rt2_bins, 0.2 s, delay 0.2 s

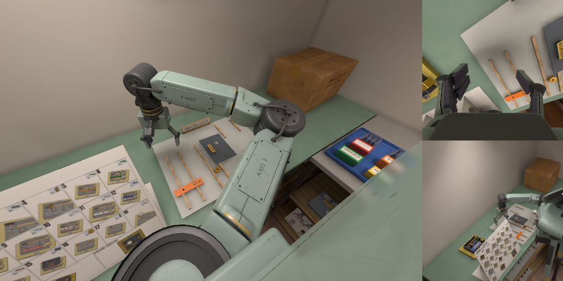R 646 -74 109, 1 1 -100, -49 -87 -1, 94. Base. Head -30 48. Camera 224 -40 544, 58 -34 -74, -50 -87 0

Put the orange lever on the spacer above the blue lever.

0 96 125 129 128 126 152 18 128 128 128 128 128
